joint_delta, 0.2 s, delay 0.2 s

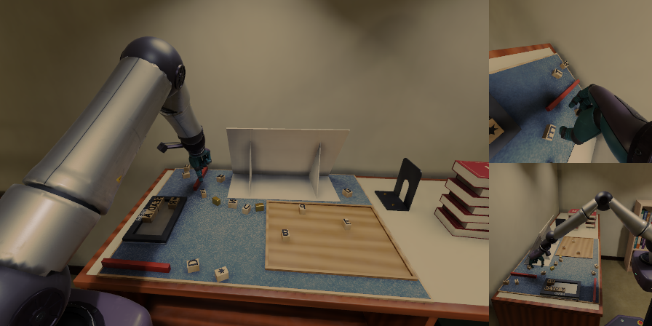R joints 13 58 18 71 -26 17 -5, 737 -10 84, 2 -15 -99, 96 28 -3, 27, tips 15 18 124, 15 76 126, 6 43 74, -10 40 66, -21 39 59. Torso joints 721. Base. Camera -75 -257 544, 89 8 -44, 9 -100 -1

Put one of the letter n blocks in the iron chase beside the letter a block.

R316657233186438718858501t500499500i500500500m500500500r500500499l500500500 B500500500
